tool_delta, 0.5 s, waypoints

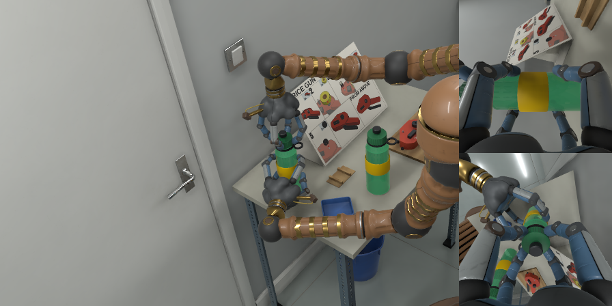R -39 1118 1372, 0 100 0, 37 0 93, 52, tips 0 -35 178, 37 1 178, 0 37 178, -35 0 178. L -39 1246 1372, 27 0 96, 68 71 -19, 96, tips 0 60 178, 55 1 178, -2 -56 179, -59 -2 178. Base. Camera 1363, -13 64 76, 98 19 0

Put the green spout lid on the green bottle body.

R500500501500501543485t499511495i486501494m499483494r514501494 L500500499500500500485t500487497i485489496m511515495r515512497 B500500500
